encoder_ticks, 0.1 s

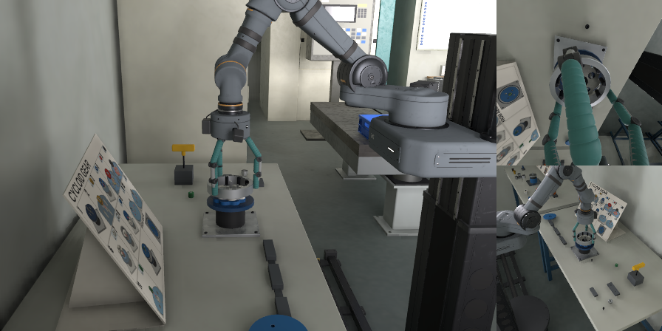R joints 43 -51 40 113 -7 32 36, 520 -56 113, 0 1 -100, -60 -80 0, 120. Torso joints 825. Base. Camera 559 1097 532, -7 -95 -30, -100 7 2
2540,1463,2504,3329,1965,2410,2458,120,825,0,0,2048

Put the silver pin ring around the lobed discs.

2542,1463,2505,3330,1965,2408,2457,114,825,0,0,2048
